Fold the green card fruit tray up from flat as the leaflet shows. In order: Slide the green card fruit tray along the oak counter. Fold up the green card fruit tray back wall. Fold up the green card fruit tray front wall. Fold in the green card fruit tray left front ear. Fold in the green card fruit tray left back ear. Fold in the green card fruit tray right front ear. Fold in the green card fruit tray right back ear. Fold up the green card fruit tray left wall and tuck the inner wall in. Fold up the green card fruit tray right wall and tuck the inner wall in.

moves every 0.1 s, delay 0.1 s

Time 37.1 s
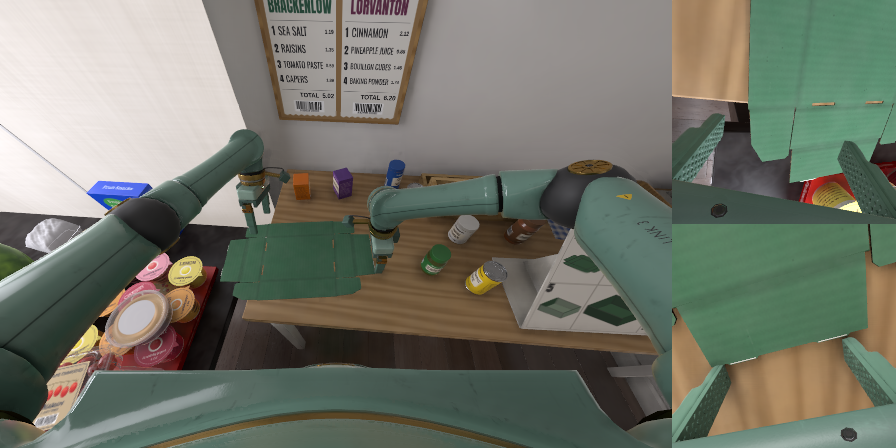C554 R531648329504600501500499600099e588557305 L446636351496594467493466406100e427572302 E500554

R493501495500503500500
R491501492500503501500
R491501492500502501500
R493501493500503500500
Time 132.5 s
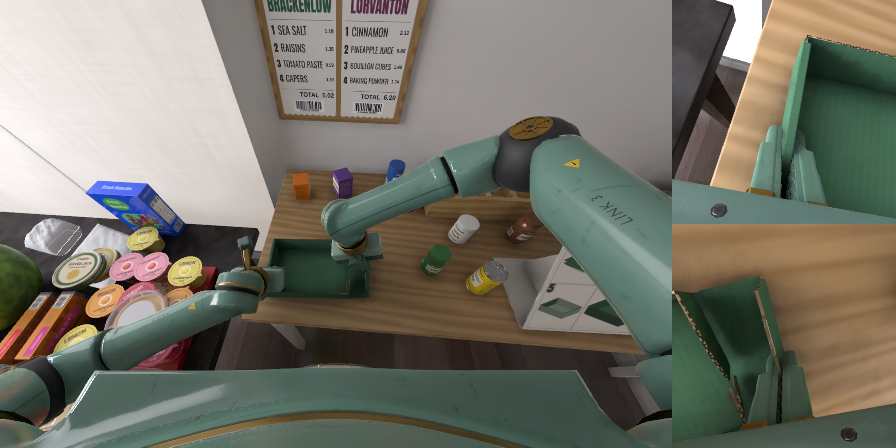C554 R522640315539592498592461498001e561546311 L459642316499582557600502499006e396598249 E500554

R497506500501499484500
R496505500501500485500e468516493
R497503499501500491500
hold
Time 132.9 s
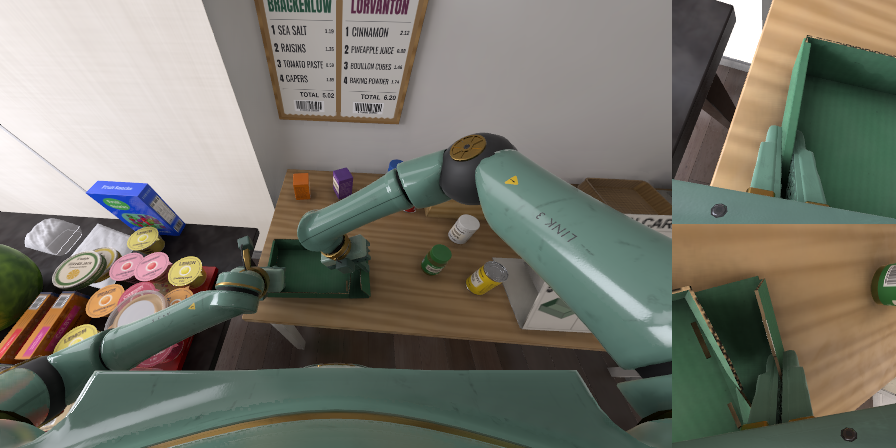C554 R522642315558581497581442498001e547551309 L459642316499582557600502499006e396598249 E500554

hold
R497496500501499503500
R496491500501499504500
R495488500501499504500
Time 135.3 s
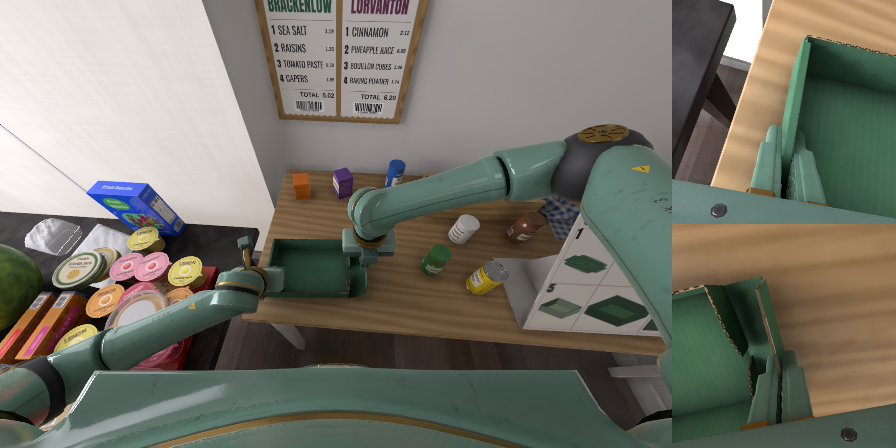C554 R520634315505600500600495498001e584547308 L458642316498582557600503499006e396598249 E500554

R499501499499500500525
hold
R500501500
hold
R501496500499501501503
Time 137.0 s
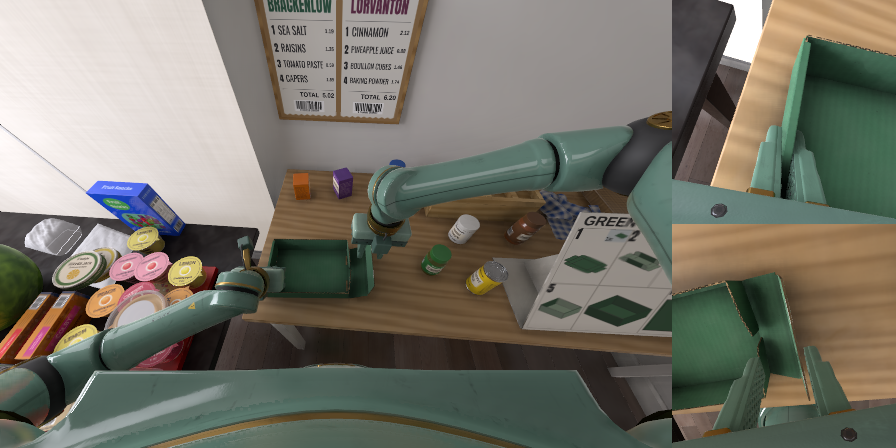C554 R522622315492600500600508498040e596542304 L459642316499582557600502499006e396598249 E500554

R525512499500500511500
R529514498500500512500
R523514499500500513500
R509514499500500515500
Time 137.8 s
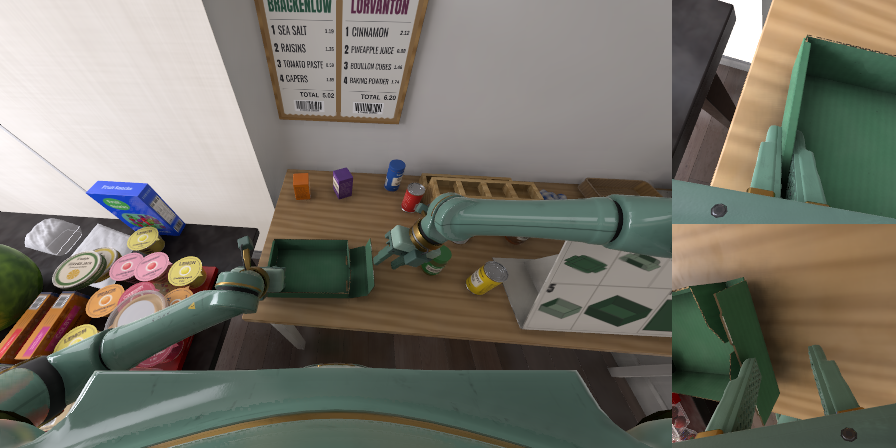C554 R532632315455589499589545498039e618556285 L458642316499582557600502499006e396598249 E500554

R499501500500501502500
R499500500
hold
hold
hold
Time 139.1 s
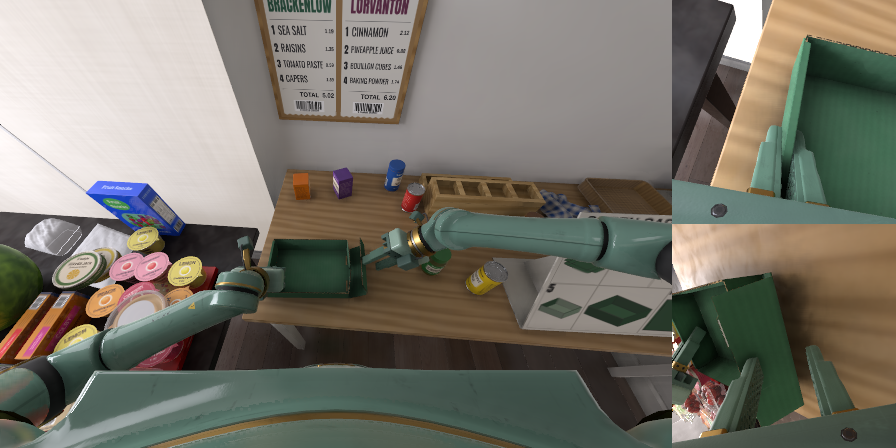C554 R522633315432573500573568498039e618563282 L458642316499582557600502499006e396598249 E500554

R487502500500501509500
R487502500500501508500
R489501500500500506500
R491501500500500505500
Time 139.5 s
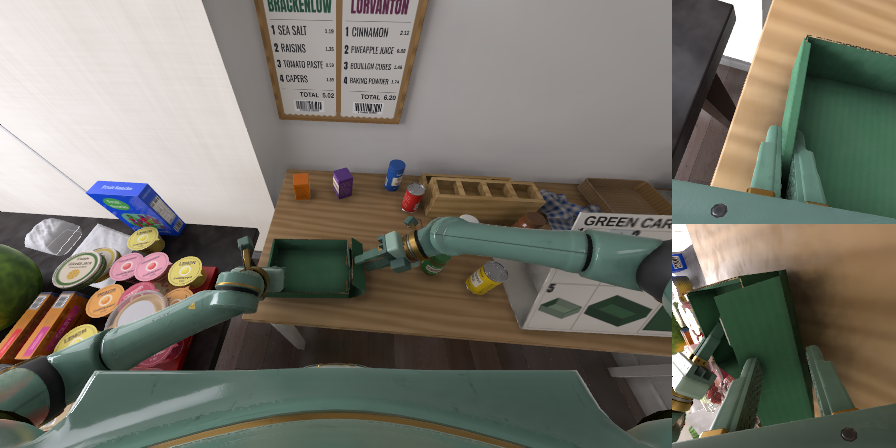C554 R517634315424565501565576498039e616569280 L458642316499582557600502499006e396598249 E500554

R491500500500500504500
R491500500
R491500500500500498500
R492500499500500495500
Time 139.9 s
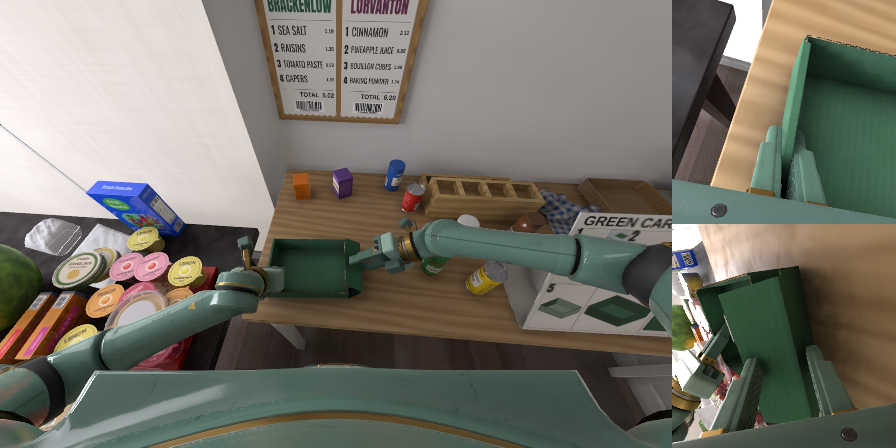C554 R513634315422563501563578498039e614570281 L458642316499582557600502499006e396598249 E500554

R491499499500499490500
R492498500499499486500
R491498500499500483500
R492499500500500483500
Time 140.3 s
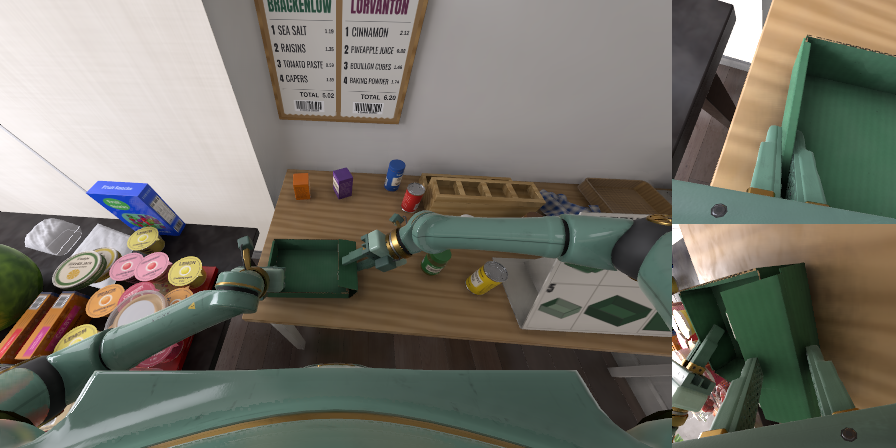C554 R509633315436576499576564498040e609564291 L458642316499582557600502499006e396598249 E500554

R492500501500500484500
R493501501500500485500
R495502501500501487500
R496503501500501489500e480490514
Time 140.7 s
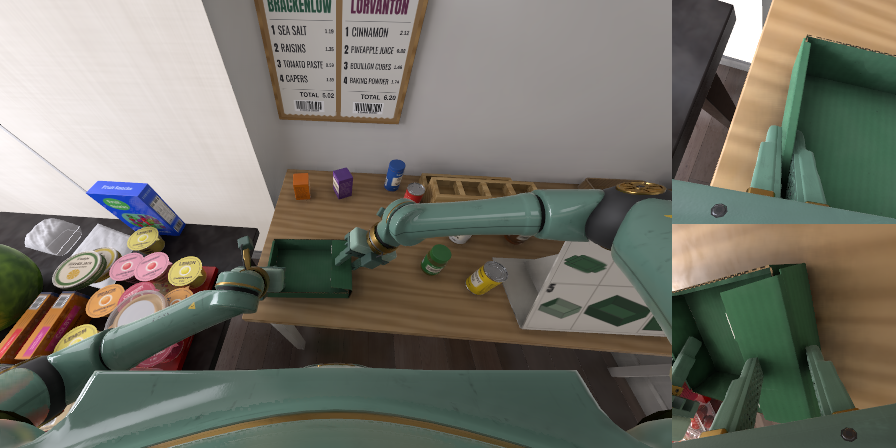C554 R506634315454589500589546498040e599559299 L459642316498582557600503499006e396598249 E500554

R498503501500500494500
hold
hold
hold
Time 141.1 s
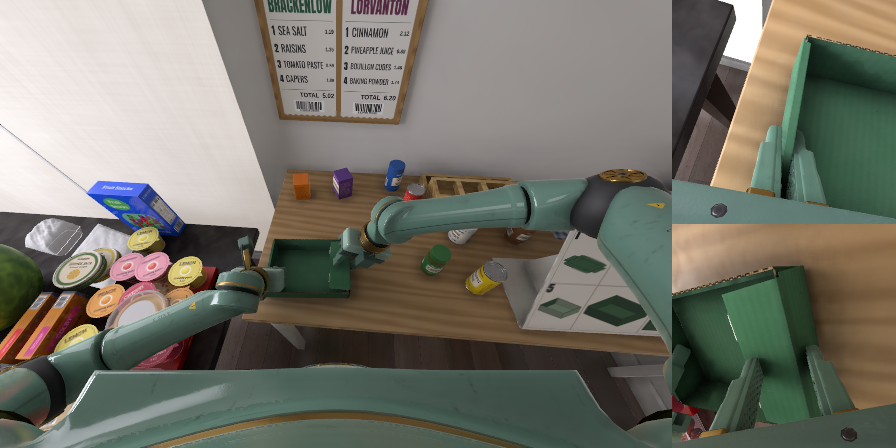C554 R506635315459591500591541498039e596558301 L458642316499582557600502499006e396598249 E500554

R499502500500500493500
R498503500499500486496
R498504500499500483500
R499504499500500483496
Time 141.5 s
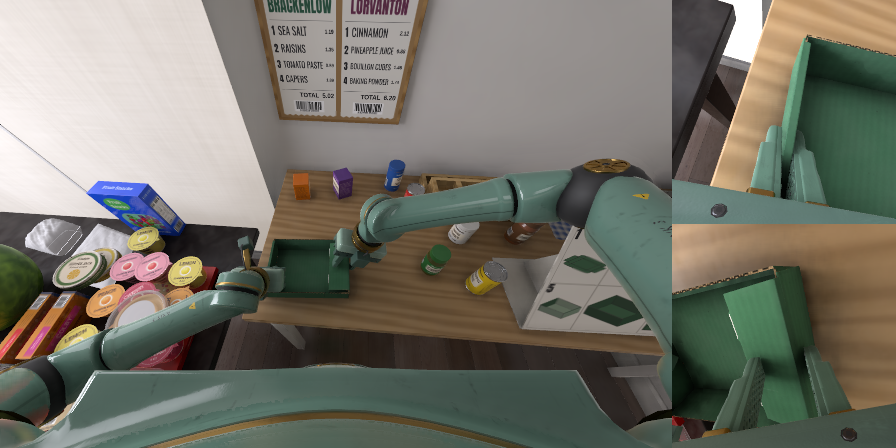C554 R506636315474597499597526497036e588555305 L459642316498582557600503499006e396598249 E500554

R500504500500500484500
R500505500500500486496
R500506500500500489500
R500507500500500492496
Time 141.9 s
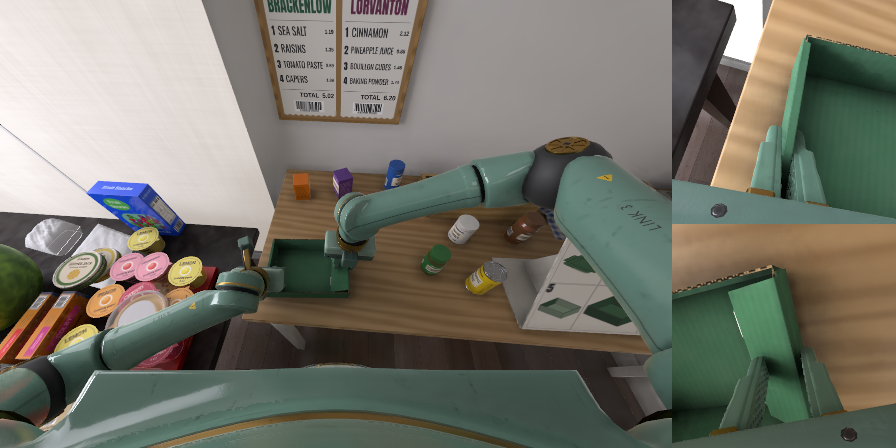C554 R506638315495600499600505497029e575551309 L458642316498582557600503499006e396598249 E500554

R500508499500500494500
R499508499500500496495
R500508499
R500507500500500500494
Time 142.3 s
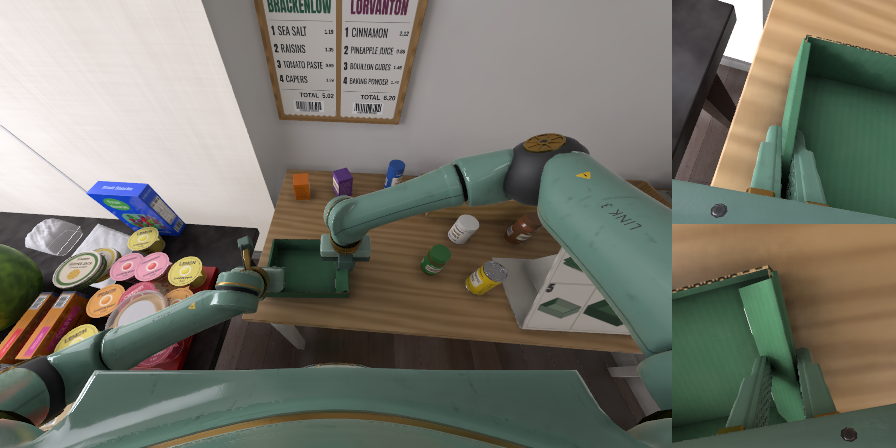C554 R507641315503600500600497498023e571551310 L458642316498582557600503499006e396598249 E500554

R501507500500500500500
R500506499500500499496
R501505499
R502506499499500498493
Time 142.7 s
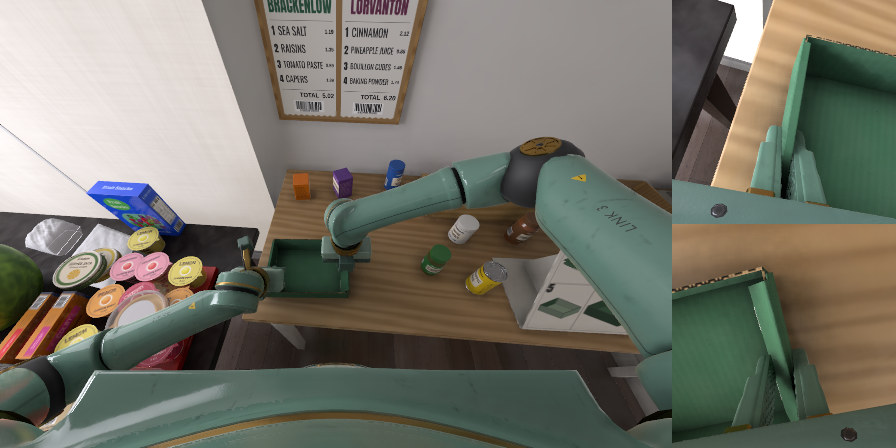C554 R508642315504600500600496498016e571552310 L458642316498582557600503499006e396598249 E500554

R502506499
R501505499500501499496
hold
R501504499500500499500
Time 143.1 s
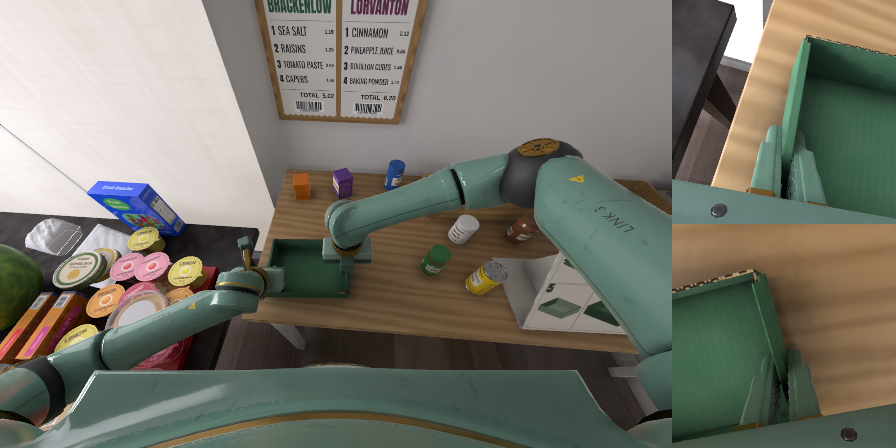C554 R509643315505600499600495497009e571552310 L458642316498582557600503499006e396598249 E500554

hold
hold
R500502500500500500496
hold
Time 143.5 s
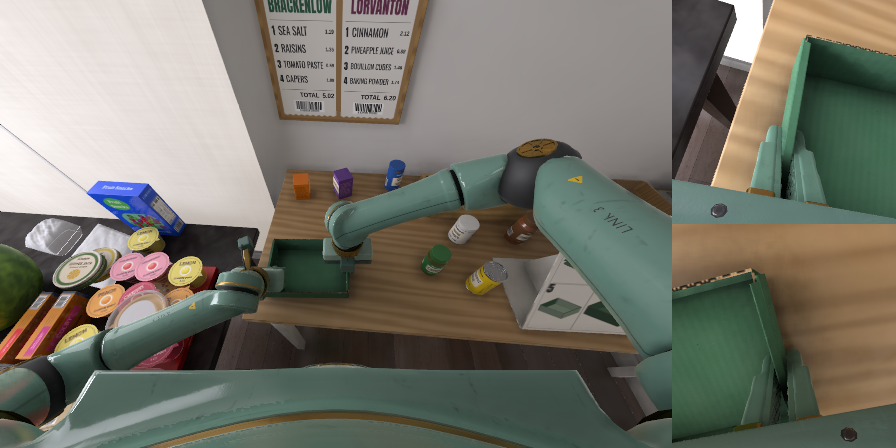C554 R509644315505600500600495498006e571553310 L458642316498582557600503499006e396598249 E500554

hold
R500502500506500498503
R500502500513500498500
R500501500516500498500
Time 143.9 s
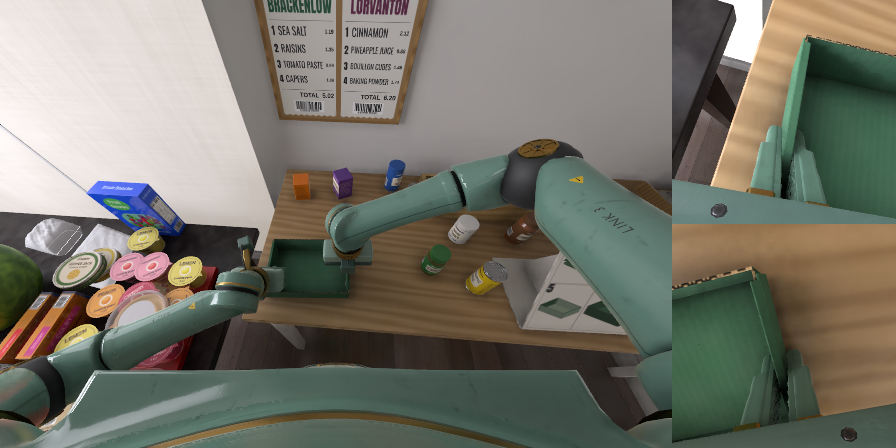C554 R509644315506599509600495498009e570552310 L458642316499582557600502499006e396598249 E500554

R501500499517499499497
R501500499517499499500 L500503500
R500500499516499500500
R499501500516500499500e491511498
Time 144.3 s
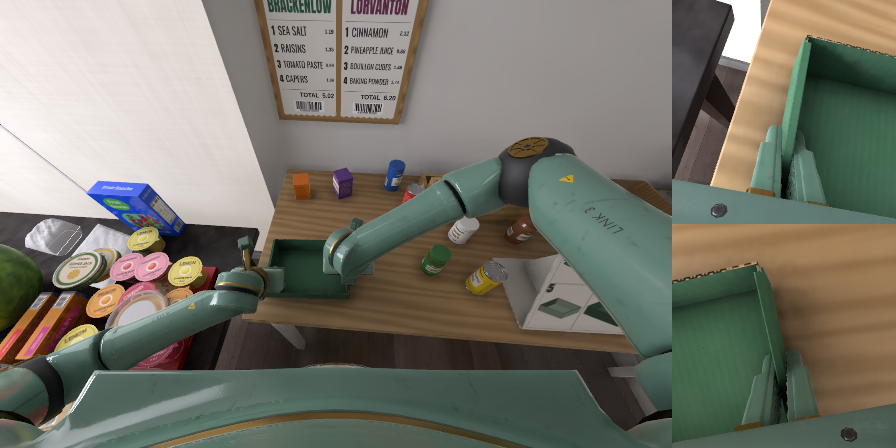C554 R510644316505595532600495497007e568552310 L459642316499582557600502498006e395597249 E500554

R499501499517500498500e493519496
R499501499517499498500e495525494
R499501499516499498505e497526492
R499501499510500499500
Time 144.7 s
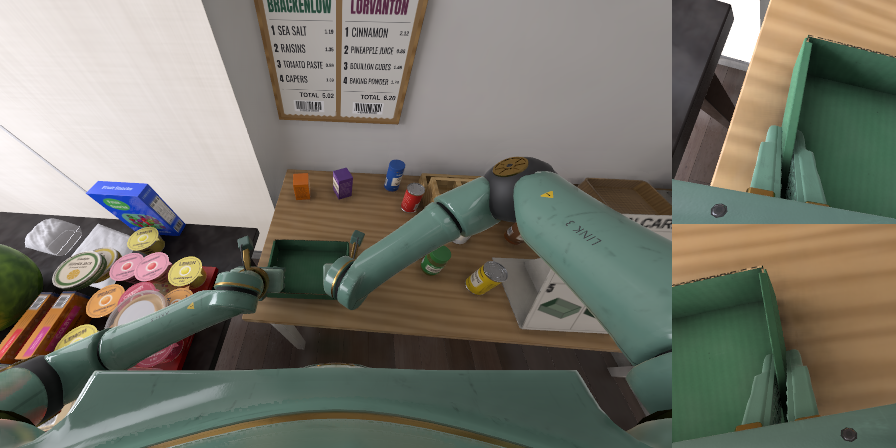C554 R509643316505584554600496497012e567561307 L459642316499582557600502498006e395597249 E500554

R499501499504500499496
hold
hold
hold
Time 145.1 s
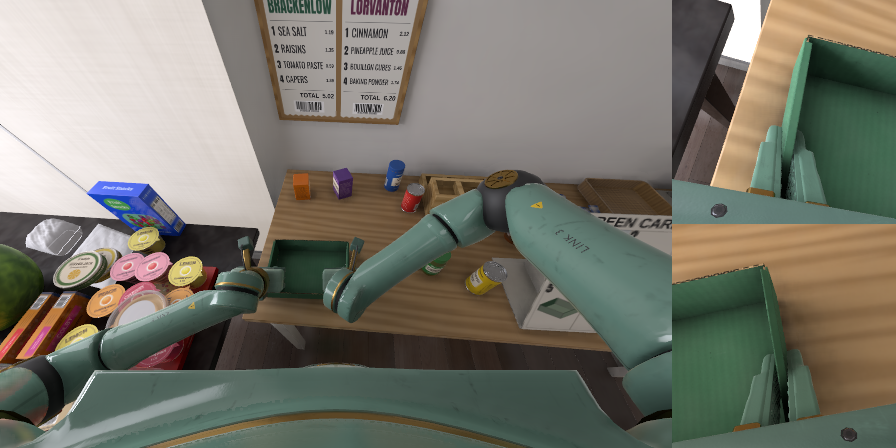C554 R509644316506582557600496497008e567563307 L459643316499582557600502498006e395597249 E500554

hold
hold
L500501500500499500518
L499498499500499498500
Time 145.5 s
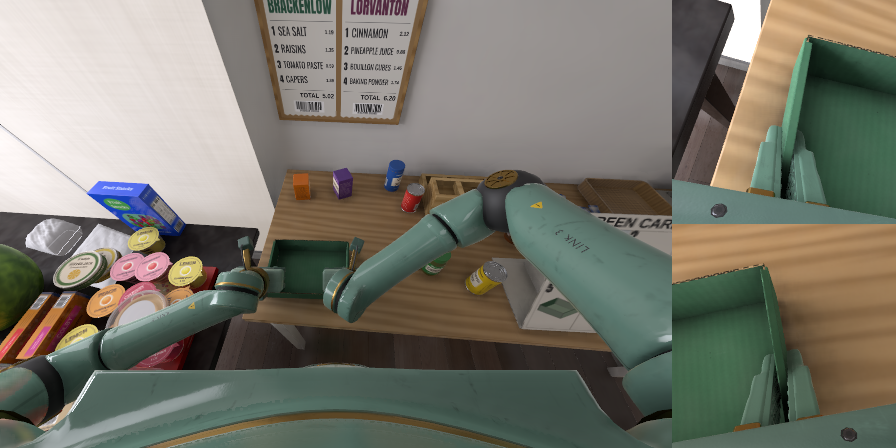C554 R509644316506582557600495497008e566563307 L459643316500582557600502498021e395597249 E500554

L498486492
L499475484
L500472480e495498494
L502473482499499500494
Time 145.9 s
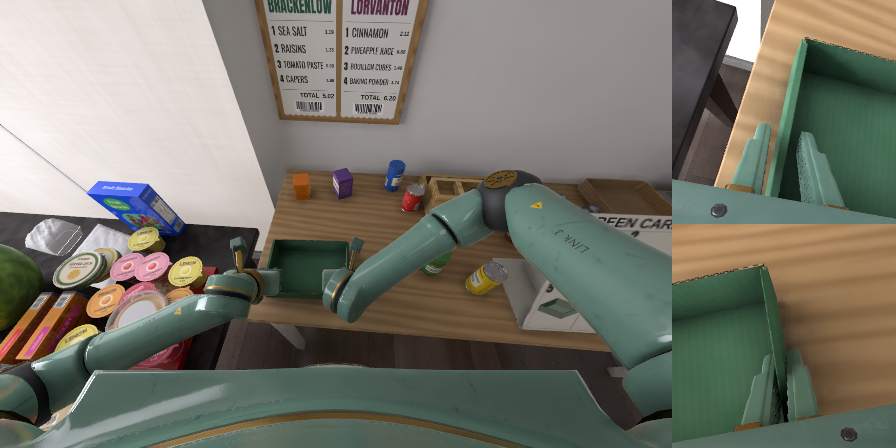C554 R509644316506582557600495497007e566563307 L458634310501582557600500499024e393596246 E500554

L510477494492499500500
L520482506484500500494
L525484513481501500500e546519536
L527484515481501499497
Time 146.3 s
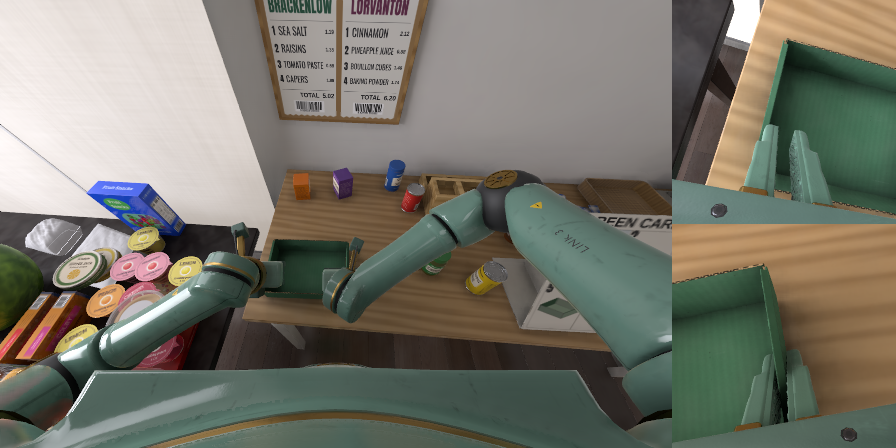C554 R509644316506582557600495497007e566563307 L465626311501591541600499499012e405602254 E500554

L531489517483501498500e541501545
L536495518484501498500e530487552
L536498518484501498500e522477553
L535498519484500497497e522476546
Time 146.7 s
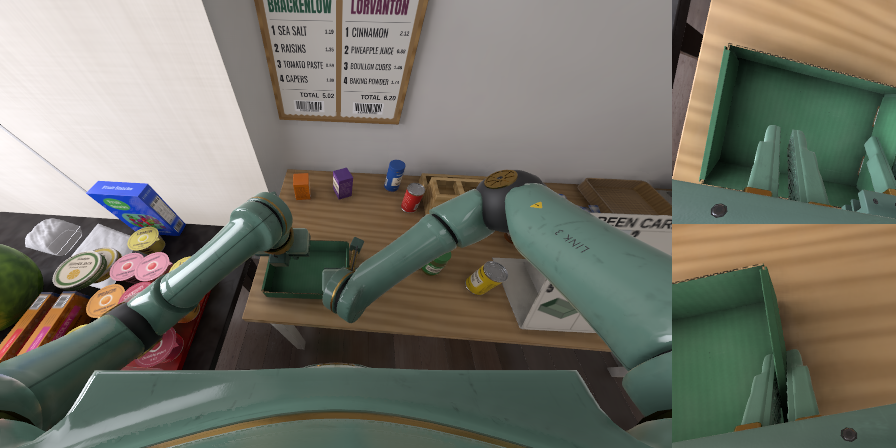C554 R509644316506582557600495497007e566563307 L479623319504599517600497498009e419598275 E500554

L535498519484500497500e525476541
L535498517485500497497
L532502511490500497500
L530506504495500497500
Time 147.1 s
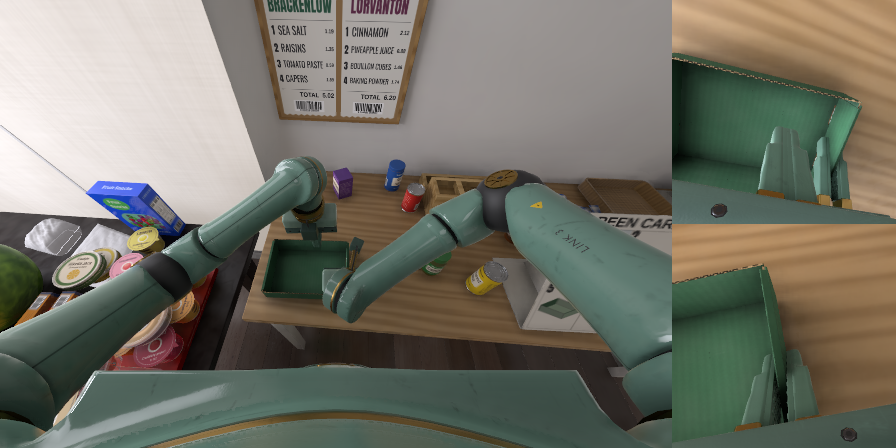C554 R509644315506582557600495497007e566563307 L494623326507600496600493499000e432590289 E500554

L527509501497501497500
L527509502497500498500
L527509503497500498500
L526507502497500498500
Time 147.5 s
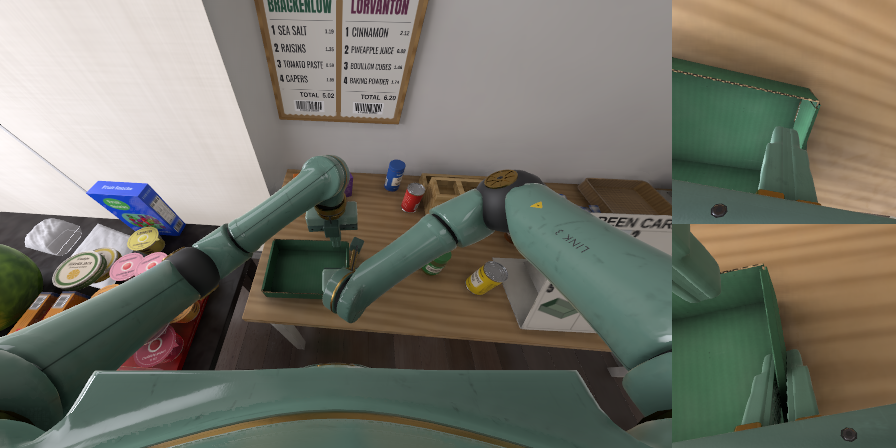C554 R509644316506582557600495497007e566563307 L506627327509599490600490499000e443590290 E500554

L516504501
L506502500
R500500500
hold
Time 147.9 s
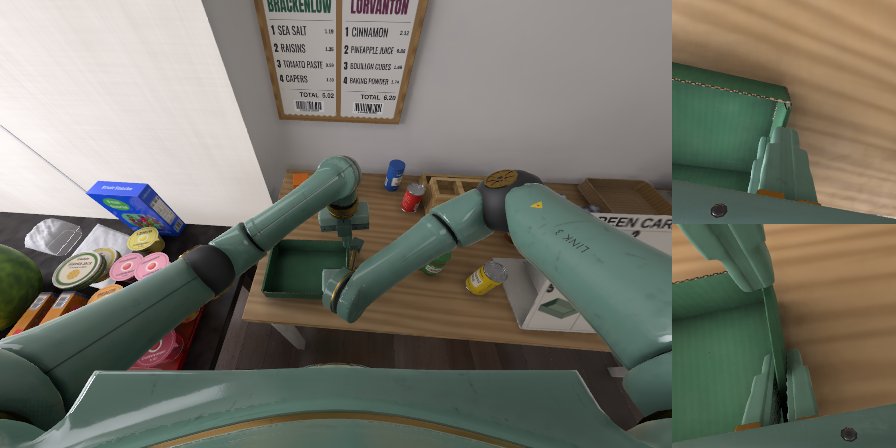C554 R509644316506582557600495497007e567563307 L510628327511599489599489499000e447590290 E500554

hold
L499504499
L499507498
L500509499
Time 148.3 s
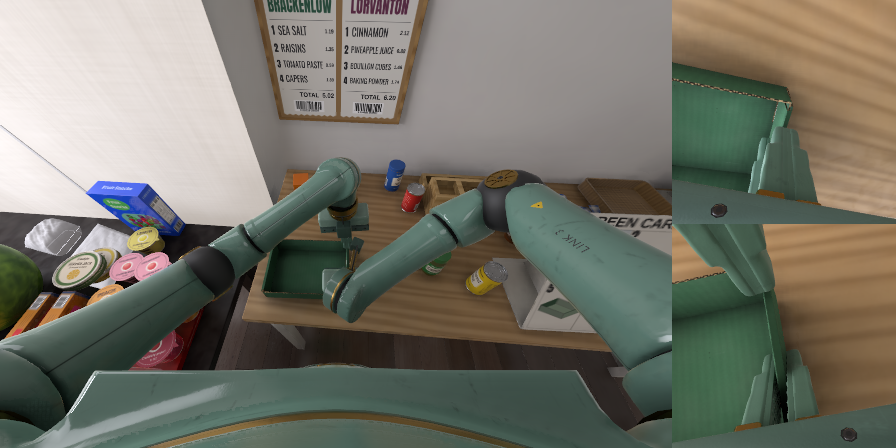C554 R509644316506582557600495497007e567563307 L510629327511599489599489499000e447590289 E500554

L501508500
L501506500
L500505499
L500504499
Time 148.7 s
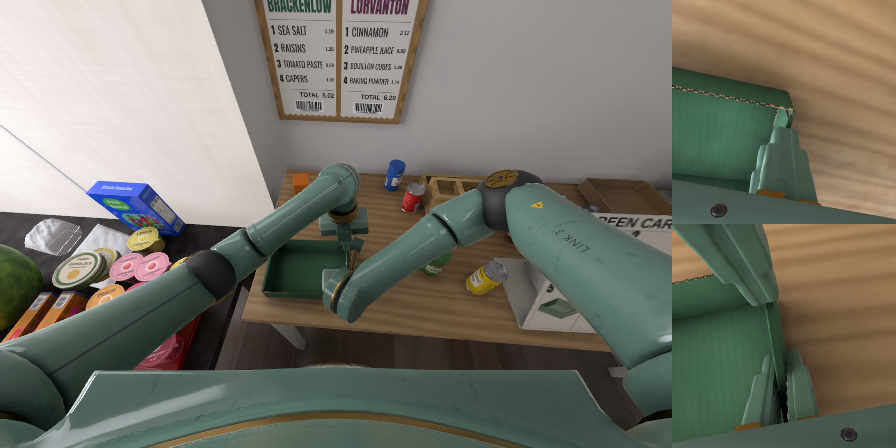C554 R509644316506582557600495497007e567563307 L510632327511599489599489499000e447591289 E500554

L499505499
L499507499
L499508499
L499509499
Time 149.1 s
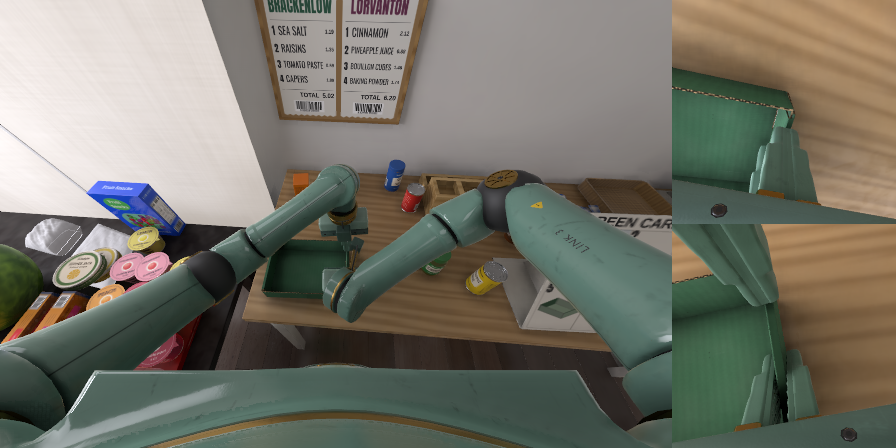C554 R509644316506582557600495497008e567563307 L510633327511599490599489499000e447592289 E500554

L499509499
L500509499
L500509499
L500510499
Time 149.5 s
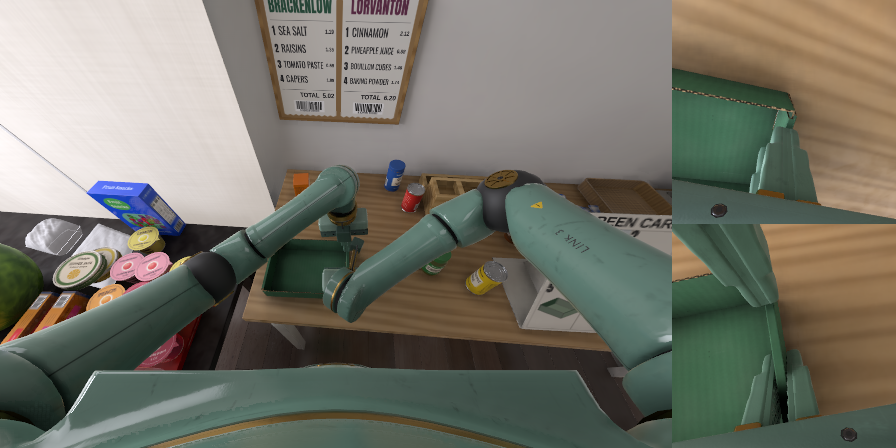C554 R509644316506582557600495497008e567563307 L510633328511599490599489499000e447592289 E500554

L499510499499500500500
hold
hold
L499507499
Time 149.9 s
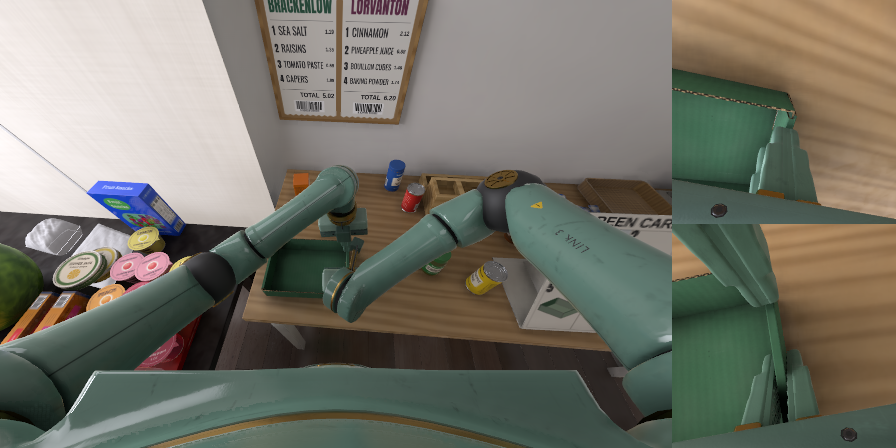C554 R509644316506582557600495497008e567563307 L510633328512599490599488499000e447592288 E500554

L499503499
L499499499e502501498
L499494499
L496487498
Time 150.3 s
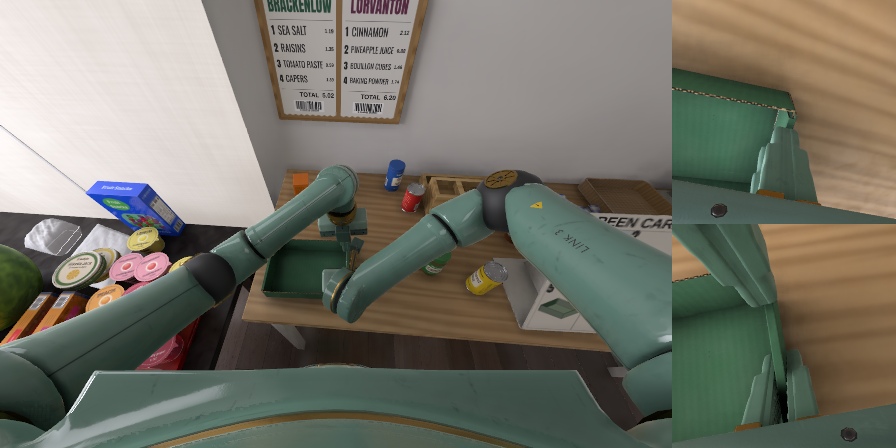C554 R509644316506582557600495497007e566563307 L510632327511599489599488499000e447592288 E500554

R500500500500500499515 L493483499
R500500500 L489483500
L487485500
L491490500
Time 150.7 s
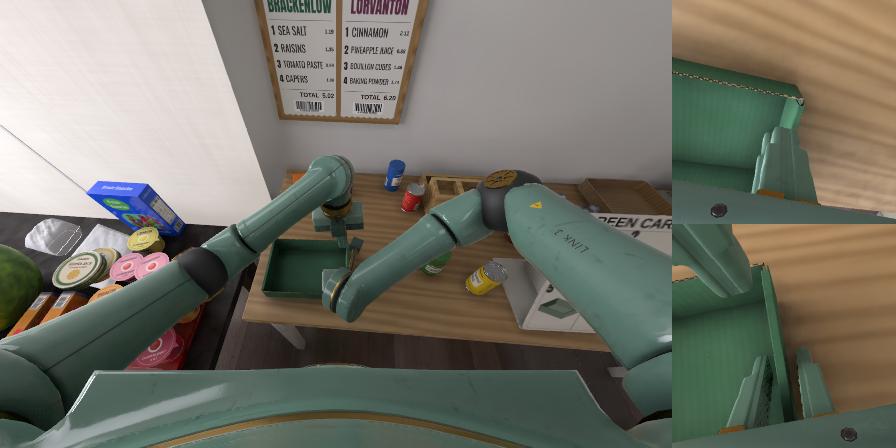C554 R509644316506582557600495497022e566563307 L505625327511599489599489499000e442590290 E500554

hold
hold
hold
L483497500500500501514
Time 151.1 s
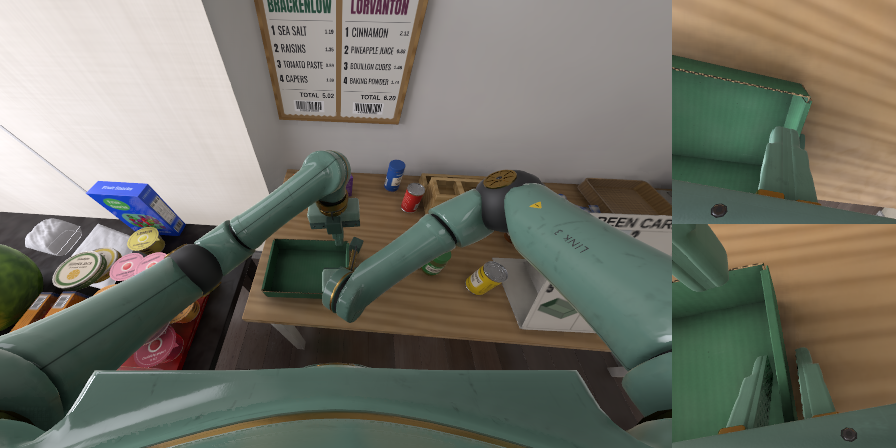C554 R509644316506582557600494497022e566563307 L505624327511599489599489499000e441589291 E500554

R500498499499500501504 L465494500501500502527
R499490499497500501500e510499500 L457493501e465499497
R499482499495500502500e517499499 L457493501501500502513
R501479499494500503500 L458494501
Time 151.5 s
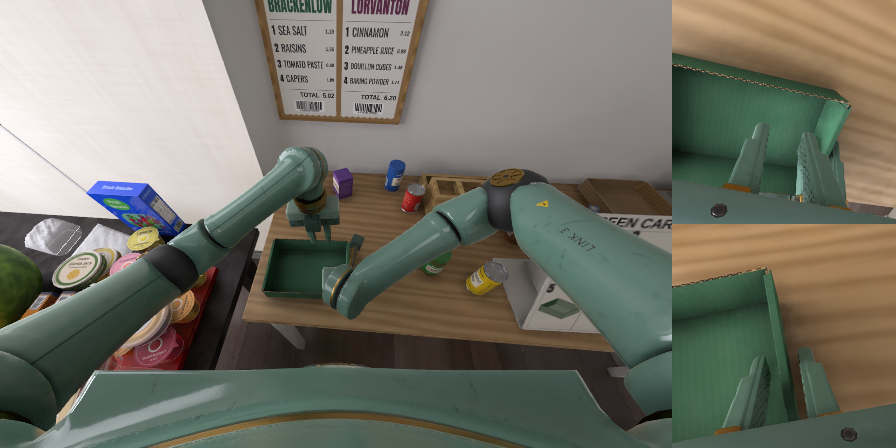C554 R509640315505585553600496497026e570562307 L488621327509599491600491499040e428588290 E500554

R501478499494500503500 L459494501500500502520
R500478499494500503500 L463495500501500503500
R502478499494500503513 L469496499502500503520e477496493
R511476497491500503500 L473496497502500503500
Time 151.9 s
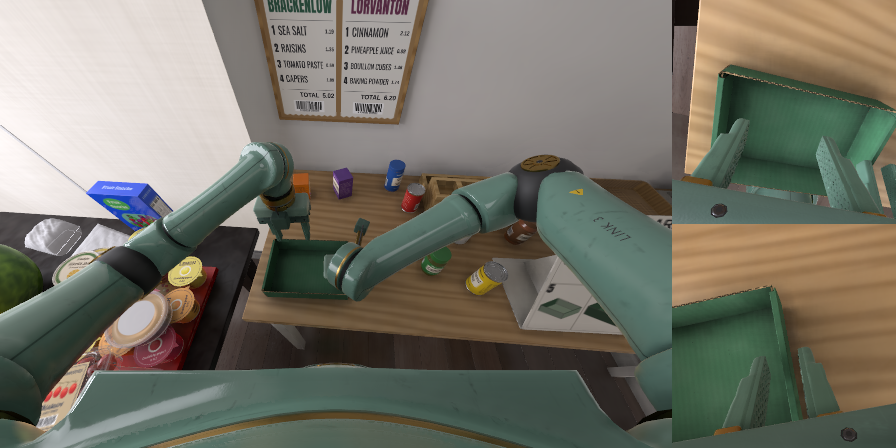C554 R510630315501589545600501497038e577556308 L473619327506600493600494499080e415586287 E500554

R520473495488499503516 L476496497502500503500e476490496
R525471494487499503500 L485498499
R526470494487499503513 L495499500
R526471495487499503500 L500499499500500500500
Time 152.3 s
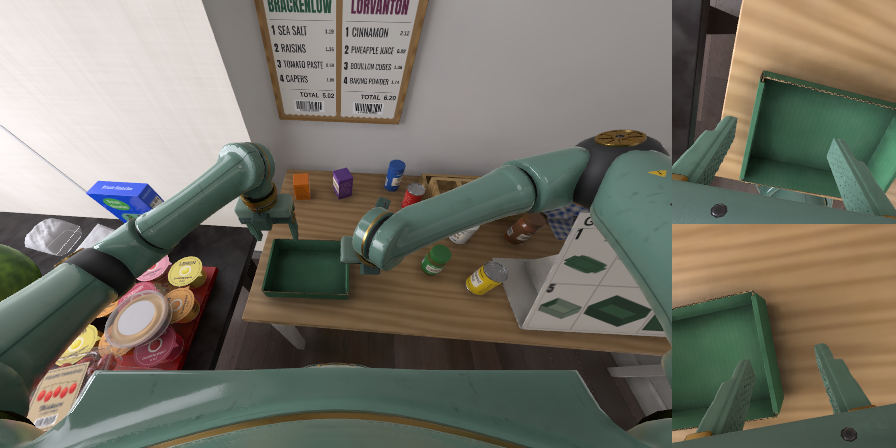C554 R519618312496596528600505498067e592545305 L466618327504600495600496499080e408583286 E500554

R526472495487499503514
R526471495487499503500
R523472496487500503500 L500500500
R514482498492500502500
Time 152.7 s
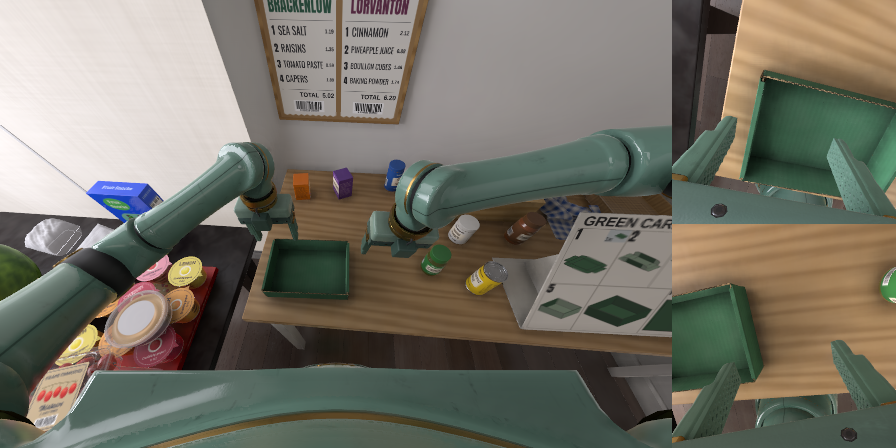C554 R530606311490599510599510498081e607536298 L466618327504600495600496499080e408583286 E500554

R505493499
R500499499499500500500
hold
hold
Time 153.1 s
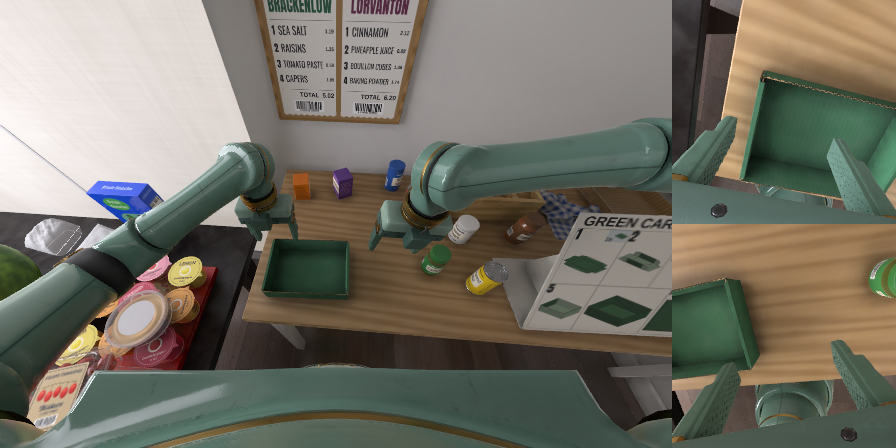C554 R531604310489599507599511498081e609535296 L466618327504600495600496499080e408583286 E500554

R501500500 L488489495501500499500
L475478490
L469474487501500498500
L469475486501500498500
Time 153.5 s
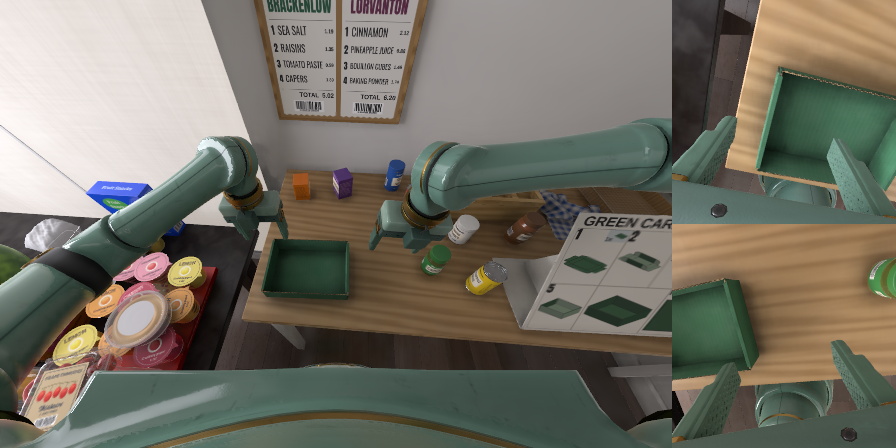C554 R531604310490599507599511498081e609535296 L458611323505600497600495499080e399578283 E500554

L470475486501500498500
L471474487501500498500e471482483
L471474487501500498500
L473476487
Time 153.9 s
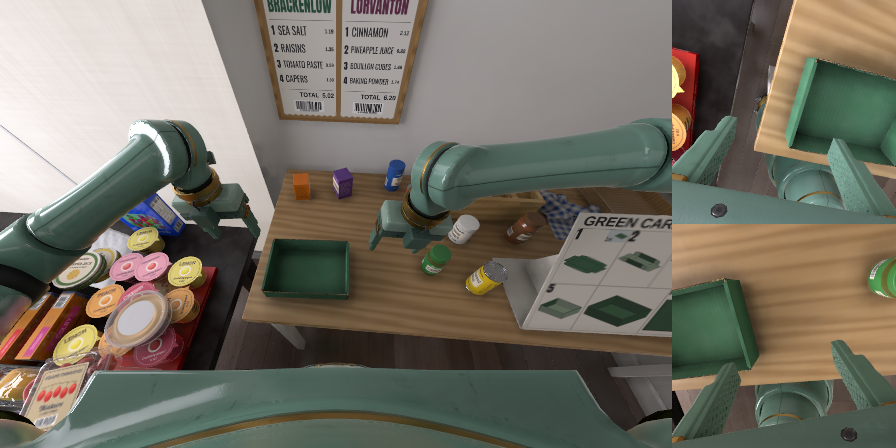C554 R531604310489599507599511498081e609535296 L445600318509600499600491499080e385570276 E500554

L484484491500500499500
L495494496
hold
L500500500
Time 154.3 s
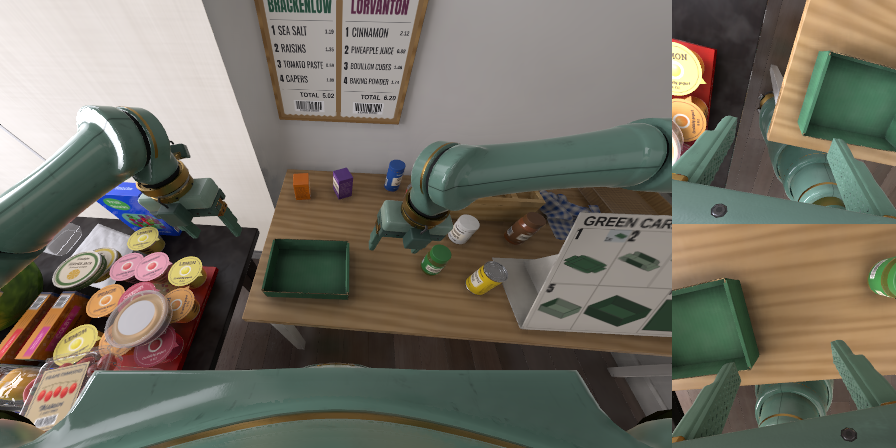C554 R531604310490599507599511498081e609535296 L441597316510600499600490499080e381566273 E500554

hold
hold
hold
hold
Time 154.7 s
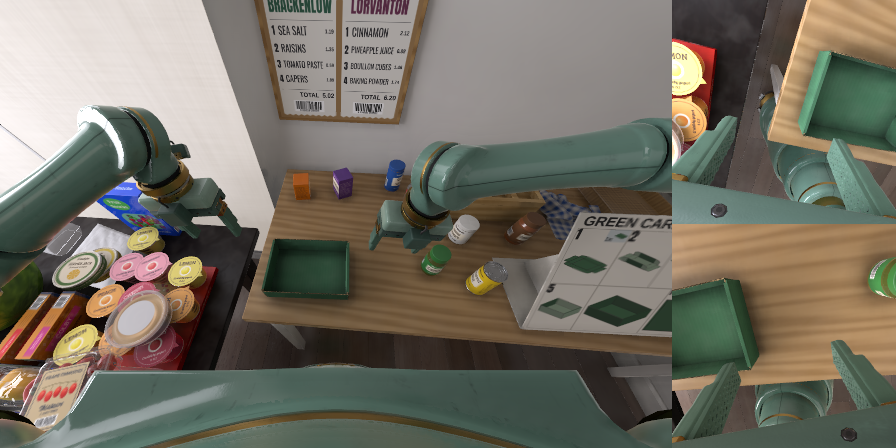C554 R531604310490599507599511498081e609535296 L441597316509600499600491499080e381566273 E500554

hold
hold
hold
hold
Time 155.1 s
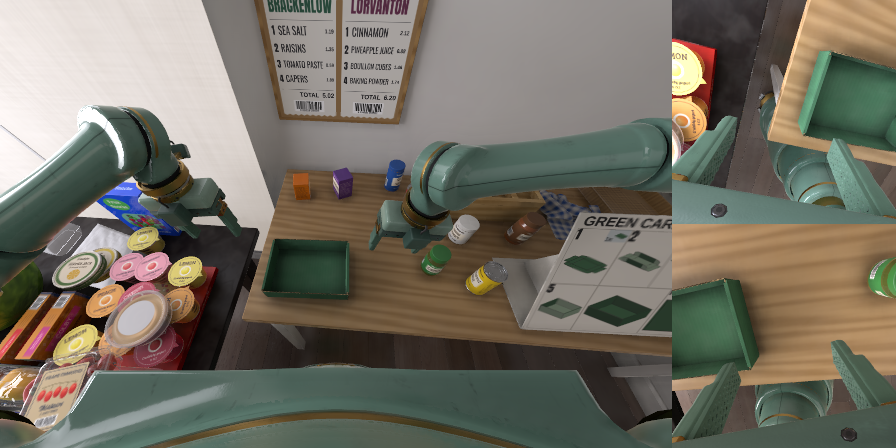C554 R531604310490599507599511498081e609535296 L441597316509600499600491499080e382566273 E500554

done
